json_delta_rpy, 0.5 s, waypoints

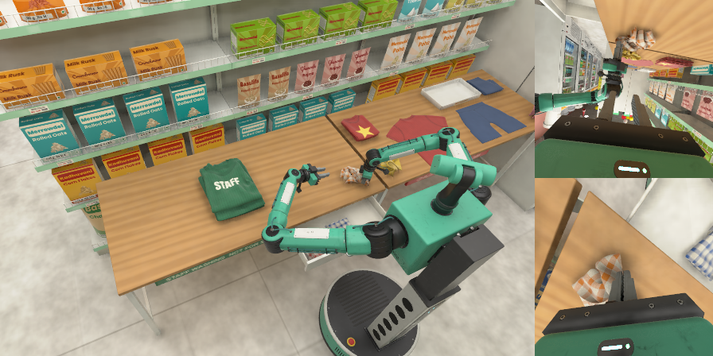R 548 -144 844, 2 -1 -100, -73 68 -2, 2. L 581 130 1016, 1 -97 -26, 100 1 0, 30. Base. Camera -305 938 2359, 56 -30 -77, -42 -91 4

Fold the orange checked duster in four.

{"right": {"position": {"x": 14.8, "y": 4.9, "z": 102.7}, "rotation": {"roll": 1.3, "pitch": 0.0, "yaw": 8.6}, "grip": 0.00}, "left": {"position": {"x": -0.4, "y": 0.2, "z": 0.3}}, "base": {"forward": 0.6, "left": -0.2, "turn_left": 0.0}}
